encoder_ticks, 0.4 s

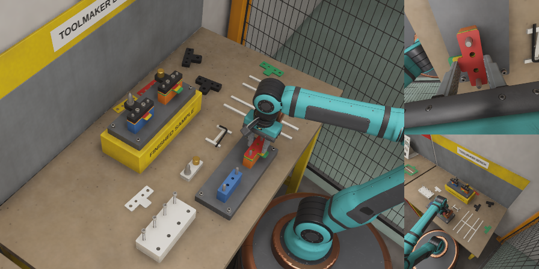R joints -5 -33 128 0 85 103, 323 23 89, 0 0 -100, 99 -14 0, 41. Camera 147 1043 1292, 22 -62 -76, -91 -41 7
1993,1670,3503,2050,3016,3220,41

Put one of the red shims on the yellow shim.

1993,1670,3509,2050,3009,3220,31
